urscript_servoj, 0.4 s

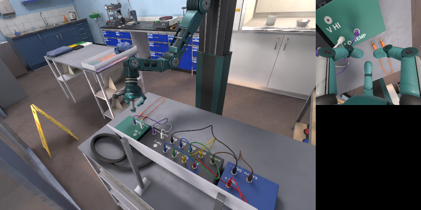R joints 3 37 76 22 -86 131, 617 -11 969, 1 -15 -99, -67 -73 10, 24, tips 0 -20 136, 17 10 136, -18 10 136. Torso joints 752. Base. Camera 938 643 1503, -47 -64 -60, -74 66 -12
servoj([0.0570, 0.6434, 1.3277, 0.3906, -1.5036, 2.2822])
rq_move(214)
set_thumb([0.000, -0.020, 0.136])
set_index([0.017, 0.010, 0.136])
set_middle([-0.018, 0.010, 0.136])
set_torso([0.752])
set_base([0.000, 0.000, 0.0000])

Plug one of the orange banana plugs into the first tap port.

servoj([0.0892, 0.5856, 1.4225, 0.4738, -1.6528, 2.0033])
set_thumb([0.000, -0.020, 0.137])
set_index([0.018, 0.010, 0.136])
set_base([0.000, 0.000, 0.0001])
